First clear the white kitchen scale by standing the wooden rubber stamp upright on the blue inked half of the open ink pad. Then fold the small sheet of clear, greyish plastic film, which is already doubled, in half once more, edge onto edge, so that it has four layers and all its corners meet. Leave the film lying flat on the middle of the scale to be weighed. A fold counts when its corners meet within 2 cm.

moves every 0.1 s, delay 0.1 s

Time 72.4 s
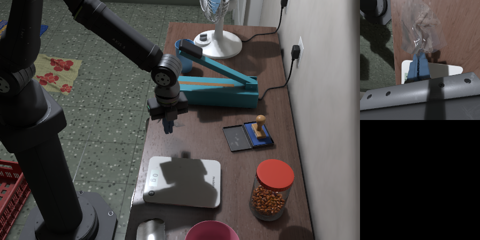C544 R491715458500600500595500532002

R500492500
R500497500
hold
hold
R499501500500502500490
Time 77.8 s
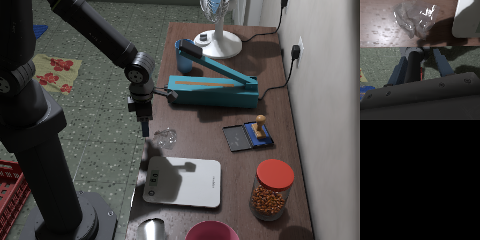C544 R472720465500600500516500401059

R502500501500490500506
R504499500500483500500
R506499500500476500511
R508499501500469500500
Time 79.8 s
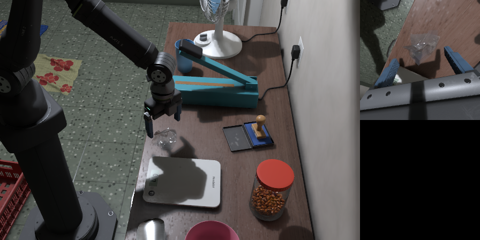C544 R487721466500600500568500573109

R509503500500464501500
R508503500500467500500
R507503500500471500500
R505502500500479500500
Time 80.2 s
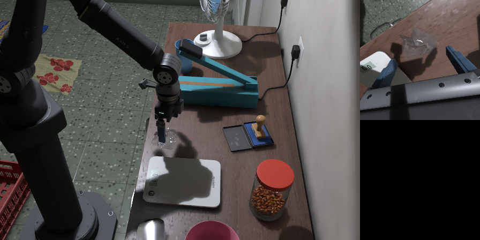C544 R491722467500600500526500596109

R504502500500486500500
hold
R501500500500498500500
hold
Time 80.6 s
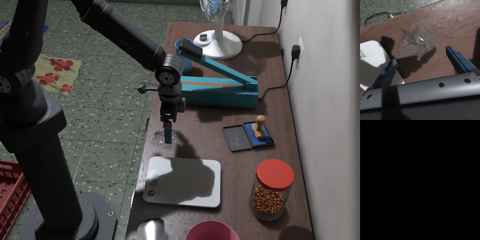C544 R492722467500600500509500600109

hold
R500507501
R500514502
R500519502
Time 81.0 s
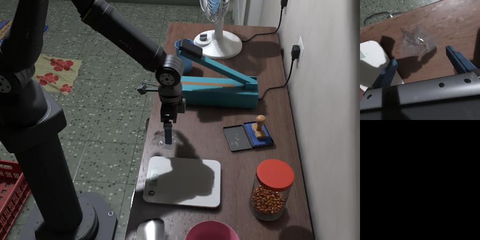C544 R492724467500600500509500600109

R500521502
R500518501
R500514501
R500511500
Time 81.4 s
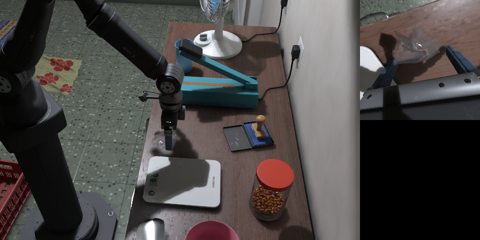C544 R492732467500600500509500600109

R500510500
R500507500
hold
hold
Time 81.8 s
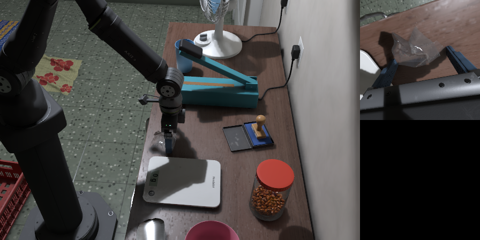C544 R492735467500600499509501600109

hold
R500502500501500500496
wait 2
R500502501501500500497
hold
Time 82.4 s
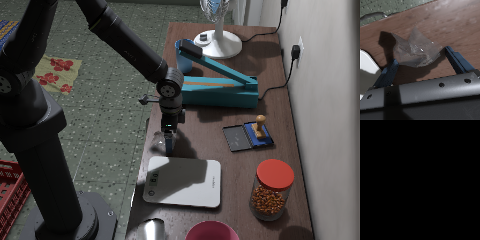C544 R492735467500600499509501600103

hold
R499502501501500500496
hold
hold
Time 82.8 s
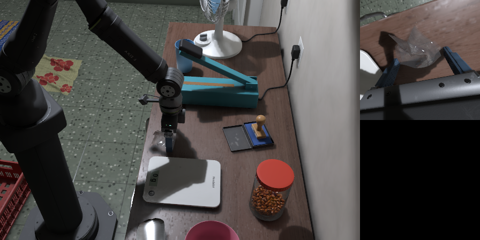C544 R492735467500600499509501600099

R500502500
R500502500501500500496
hold
R499502501501500500497
hold
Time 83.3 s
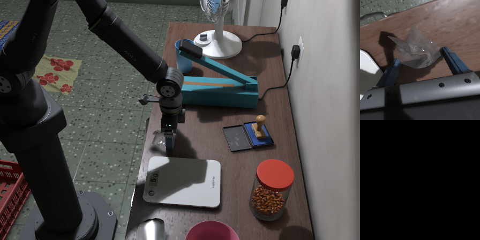C544 R492735467500600499509501600095

hold
hold
R500502500501500500496
hold
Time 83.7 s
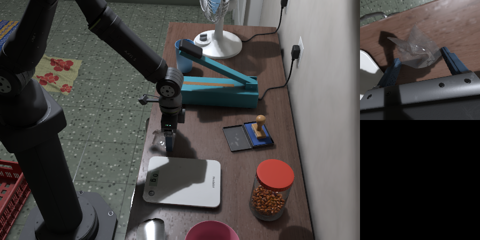C544 R492735467500600499509501600088

R500502501501500500497
hold
R500502501501500500496
hold
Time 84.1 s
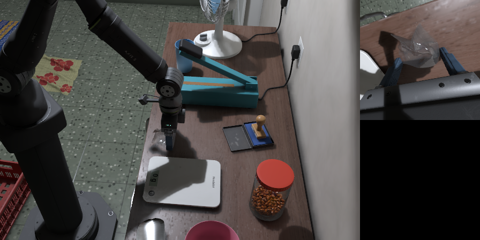C544 R492735467500600499509501600081

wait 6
R500502500501499500496
hold
hold
hold
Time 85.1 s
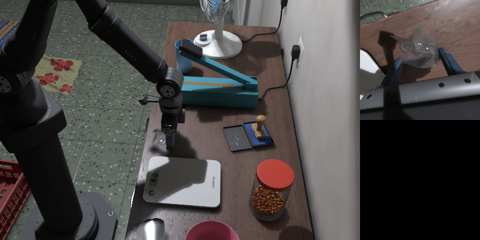C544 R492735467500600499509501600081

hold
R499502501500500500497
hold
R500502501501500500500
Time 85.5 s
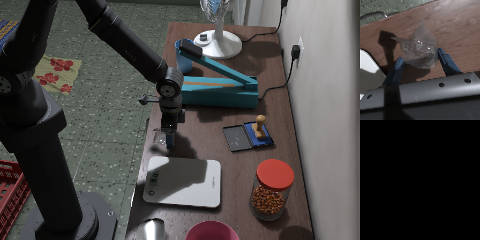C544 R492735467500600499509501600074

R500502500501500500496
hold
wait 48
R499502500501500500496
hold
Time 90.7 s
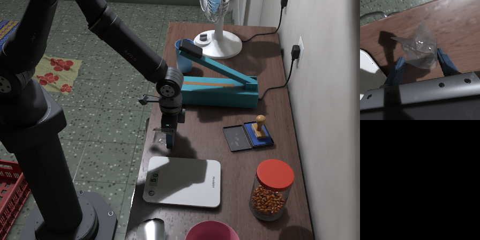C544 R492735467500600499509501600070

hold
R500502501501500501497
hold
hold
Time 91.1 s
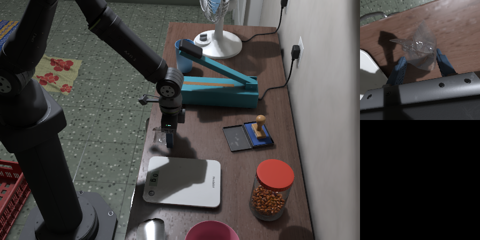C544 R492735467500600500509500600063

hold
R500502500500500500496
hold
R499502501501500500497
